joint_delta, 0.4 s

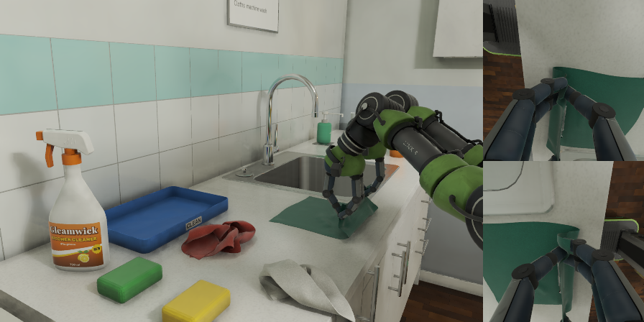R joints 16 8 113 13 -85 162, 534 -331 63, -4 0 -100, -100 -7 4, 0, tips 0 -4 146, 12 4 147, -12 4 146. L joints -42 26 87 -25 -83 -142, 536 -136 63, -3 0 -100, 100 -1 -3, 0, tips 0 3 146, 12 -3 147, -12 -4 147. Torso joints 680. Base. Camera 285 687 381, 52 -82 -24, -84 -54 1

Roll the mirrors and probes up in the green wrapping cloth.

R482574378475476499501t500526484i500480489m500482490 L541563375559509486500t500476485i500519490m500520490
